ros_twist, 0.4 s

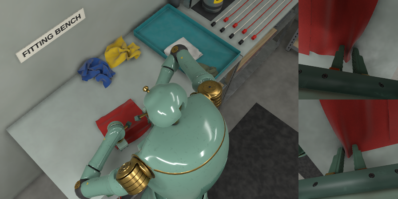R 332 -110 773, 2 1 -100, 98 -17 2, 20. L 371 99 773, 3 -3 -100, -98 17 -3, 19. Base. Camera -143 450 2330, 33 -37 -87, -74 -67 1

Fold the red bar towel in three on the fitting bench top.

right_twist: {linear: {x: 0.005, y: -0.003, z: 0.001}, angular: {x: 0.01, y: 0.00, z: 0.02}}
right_gripper: {position: 0.015}
left_twist: {linear: {x: 0.006, y: -0.001, z: -0.001}, angular: {x: 0.00, y: 0.00, z: 0.00}}
left_gripper: {position: 0.014}
cmd_vel: {linear: {x: 0.000, y: 0.000}, angular: {z: 0.000}}
